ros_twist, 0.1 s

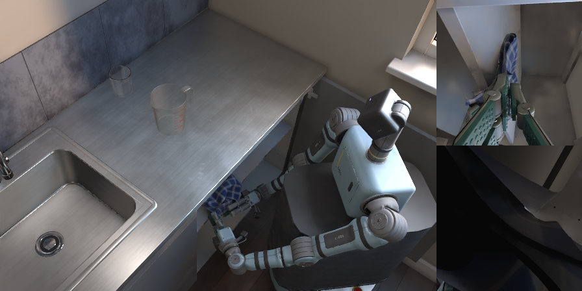R 456 -107 518, 77 54 32, 48 -18 -86, 37. L 523 -63 568, 24 -95 -19, 5 -18 98, 2. Camera 675 782 2090, -11 -61 -78, -99 13 4

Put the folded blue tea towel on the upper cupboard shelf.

right_twist: {linear: {x: 0.000, y: 0.000, z: 0.008}, angular: {x: 0.00, y: 0.00, z: 0.00}}
right_gripper: {position: 0.034}
left_twist: {linear: {x: 0.000, y: 0.000, z: 0.000}, angular: {x: 0.00, y: 0.00, z: 0.00}}
left_gripper: {position: 0.005}
